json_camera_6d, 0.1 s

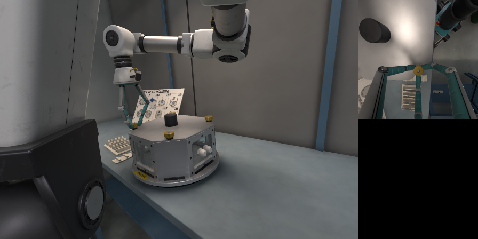R -170 18 613, 10 96 25, -96 16 -24, 23, tips 0 -18 198, 15 9 199, -16 9 199. Base. Camera 328, -10 -96 -25
{"arm": {"position": [-0.170, 0.018, 0.613], "rotation": [0.275, 0.214, -0.937, -0.956, 0.162, -0.243], "gripper": 0.023, "thumb": [0.000, -0.018, 0.198], "index": [0.015, 0.009, 0.199], "middle": [-0.016, 0.009, 0.199]}, "base": [0.000, 0.000, 0.000]}

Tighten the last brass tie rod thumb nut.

{"arm": {"position": [-0.171, 0.017, 0.614], "rotation": [-0.017, 0.252, -0.968, -0.995, 0.092, 0.041], "gripper": 0.008, "thumb": [0.000, 0.003, 0.191], "index": [-0.012, -0.003, 0.187], "middle": [0.011, -0.008, 0.187]}, "base": [0.000, 0.000, 0.000]}
